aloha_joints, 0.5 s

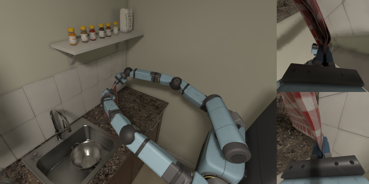R joints 107 10 -125 30 -55 48 -96, 955 -233 1262, 65 17 -74, 69 28 67, 5. L joints 106 -1 -129 42 40 25 43, 887 -82 1270, 52 -83 -19, 69 28 67, 4. Torso joints 350. Camera 200 655 1921, 42 -72 -54, -84 -53 6
[1.850, -0.017, -2.253, 0.728, 0.700, 0.434, 0.744, 0.05, 1.870, 0.182, -2.173, 0.523, -0.954, 0.839, -1.672, 0.05, 0.350]

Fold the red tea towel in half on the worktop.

[1.851, -0.016, -2.253, 0.730, 0.699, 0.433, 0.742, 0.00, 1.871, 0.183, -2.174, 0.525, -0.955, 0.837, -1.670, 0.00, 0.350]
